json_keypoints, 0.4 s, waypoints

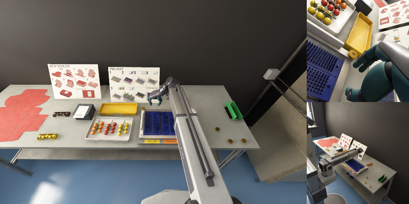R 714 180 112, 0 0 -100, 13 99 0, 41, tips 14 20 122, 24 76 123, 6 76 123, -8 32 79, -18 32 71. Base. Head 1 46. Camera 35 173 832, 70 2 -72, 3 -100 0
{"arm": {"points": [714.0, 179.7, 232.1, 710.0, 149.6, 112.0, 718.3, 210.4, 112.2], "thumb": [14.4, 19.6, 122.1], "index": [23.6, 76.1, 123.1], "middle": [6.5, 75.8, 122.9], "ring": [-8.3, 31.6, 78.6], "little": [-18.1, 32.0, 70.5]}, "base": [0.0, 0.0, 0.000], "head": [0.025, 0.800]}

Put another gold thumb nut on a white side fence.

{"arm": {"points": [718.7, 30.0, 232.4, 706.8, 2.0, 112.4, 730.5, 58.6, 112.5], "thumb": [14.6, 19.4, 122.1], "index": [23.6, 76.2, 123.1], "middle": [6.5, 76.2, 122.9], "ring": [-8.4, 31.4, 78.0], "little": [-17.7, 32.3, 70.8]}, "base": [0.0, 0.1, 0.000], "head": [0.027, 0.800]}
